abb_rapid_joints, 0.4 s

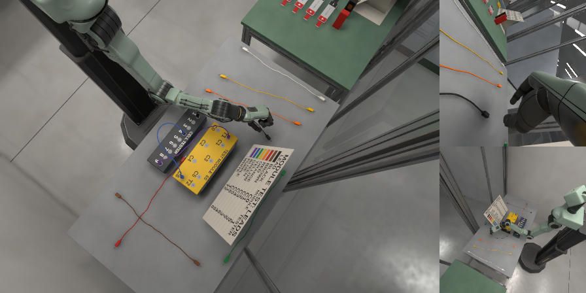R joints -13 16 107 23 -69 -62, 687 216 123, 58 -3 -81, 34 92 21, 15, tips 19 32 148, 21 80 150, 8 52 89, -14 48 80. Torso joints 656. Base. Camera 761 -192 1289, -14 17 -98, 76 65 0
MoveAbsJ [-12.9,16.3,106.7,23.0,-68.7,-62.2], vmax, fine, tool0;
g_MoveTo 15.2;
Set_thumb [19.4,32.0,148.4];
Set_index [20.7,80.5,150.3];
Set_middle [8.2,52.1,89.4];
Set_ring [-13.5,48.3,79.8];
Set_torso [655.9];
Set_base [0.0,0.0,0.0];

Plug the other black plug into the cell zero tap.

MoveAbsJ [-15.1,16.4,96.0,21.3,-58.6,-78.7], vmax, fine, tool0;
g_MoveTo 14.8;
Set_thumb [19.5,32.4,148.4];
Set_index [20.5,79.9,150.3];
Set_middle [8.1,52.2,89.6];
Set_ring [-13.5,48.3,79.9];
